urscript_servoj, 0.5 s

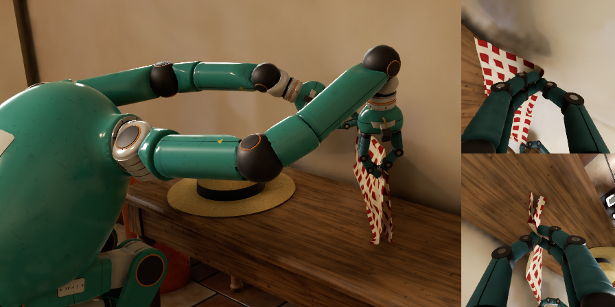R joints -5 95 81 72 -85 113 31, 461 -628 653, 12 13 -98, -75 67 -1, 0, tips 0 -6 147, 12 7 147, -12 6 148. L joints 149 3 -77 49 -121 40 52, 664 -394 665, 55 -69 -47, 42 -26 87, 0, tips 0 5 147, 12 -7 148, -12 -6 148. Torso joints 19. Camera -741 -1545 1243, 62 71 -34, 73 -68 -8
servoj([-0.0913, 1.6656, 1.4205, 1.2522, -1.4875, 1.9765, 0.5388]) # right
rq_move(255) # right
set_thumb([0.000, -0.006, 0.147]) # right
set_index([0.012, 0.007, 0.147]) # right
set_middle([-0.012, 0.006, 0.148]) # right
servoj([2.5923, 0.0527, -1.3481, 0.8510, -2.1189, 0.7017, 0.9044]) # left
rq_move(255) # left
set_thumb([0.000, 0.005, 0.147]) # left
set_index([0.012, -0.007, 0.148]) # left
set_middle([-0.012, -0.006, 0.148]) # left
set_torso([0.019])

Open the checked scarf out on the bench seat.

set_thumb([0.000, 0.003, 0.143]) # right
set_index([0.012, 0.001, 0.145]) # right
set_middle([-0.012, -0.003, 0.145]) # right
set_thumb([0.000, -0.004, 0.143]) # left
set_index([0.012, 0.000, 0.145]) # left
set_middle([-0.012, 0.002, 0.145]) # left
